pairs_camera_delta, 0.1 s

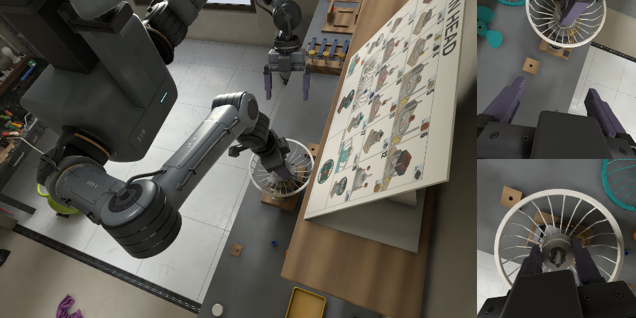R 124 18 862, 45 41 80, 15 84 -52, 47. L 139 -184 883, 8 86 51, -96 -7 27, 94. Base. Camera 907, -20 -48 -85

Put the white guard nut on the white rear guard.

R: position x=+0 y=+1 z=+2 grip=-10 | L: position x=+0 y=+0 z=+0 | base forward=+0 left=+0 turn_left=+0.0
